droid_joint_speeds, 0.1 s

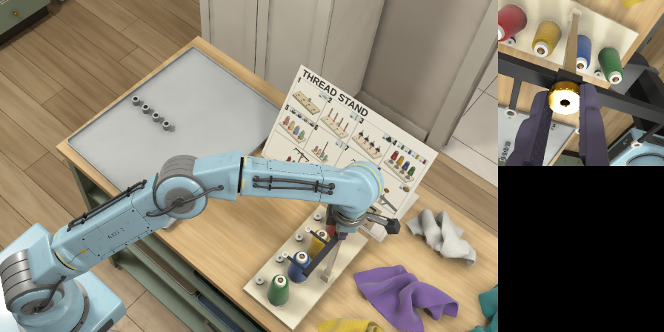R joints 28 53 -36 47 -5 105 147, 561 -429 299, 0 -1 -100, -80 -59 1, 24. Torso joints 591. Base. Camera -21 -639 1464, 42 34 -84, 66 -75 2

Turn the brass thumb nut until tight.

[0.00, 0.00, 0.00, 0.00, 0.00, 0.00, 0.00, 1.00, 0.000, 0.000, 0.000, 0.00]
